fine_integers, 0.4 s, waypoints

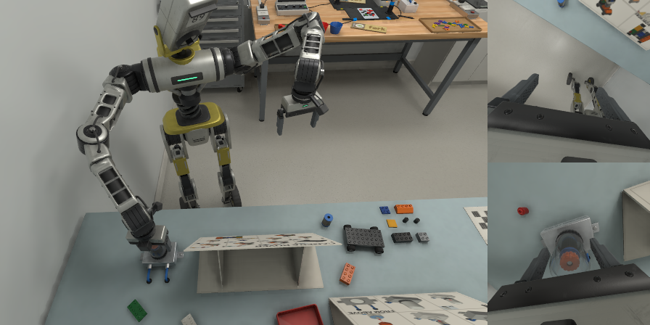R 591 -240 79, 0 0 -100, 34 94 0, 79. L 446 300 343, 0 0 -100, 0 -100 0, 110. Base. Camera 1018 -55 958, -61 18 -77, 30 95 -1
59112,-24033,7943,-5407,-30944,-25,7868,44575,29996,34337,-31413,-2,-8,11000,0,0,0

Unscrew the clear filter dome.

59216,-24015,7955,-9742,-29862,-31,4807,44565,30004,34362,-31416,-5,-11,11000,0,-5,1
